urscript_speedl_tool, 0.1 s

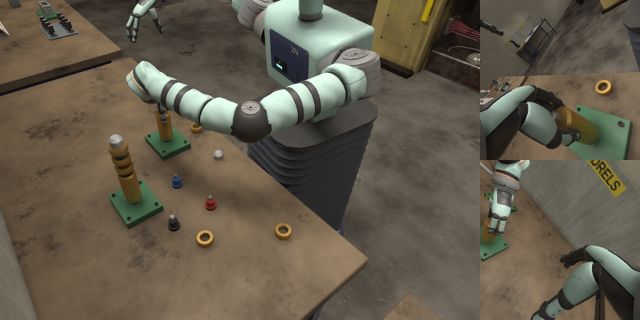R -290 437 1047, 0 100 0, -75 0 -66, 81, tips 13 -10 103, 18 89 104, 3 89 105. L -228 593 831, 0 100 1, 15 1 -99, 34, tips 18 -16 105, 21 -62 106, 4 -62 105. Base. Camera 705, 0 68 73, 100 0 0

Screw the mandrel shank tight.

speedl(in_tool([0.000, 0.000, 0.000, 0.00, 0.00, 0.00]), a=5) # right
rq_move(0) # right
set_thumb([0.000, 0.000, 0.000]) # right
set_index([0.000, 0.000, 0.000]) # right
set_middle([0.000, 0.000, 0.000]) # right
speedl(in_tool([0.001, 0.004, -0.004, 0.00, 0.00, 0.00]), a=5) # left
rq_move(196) # left
set_thumb([0.022, 0.046, 0.030]) # left
set_index([0.011, -0.031, 0.013]) # left
set_middle([-0.001, -0.025, 0.021]) # left
set_base([0.000, 0.000, 0.00])
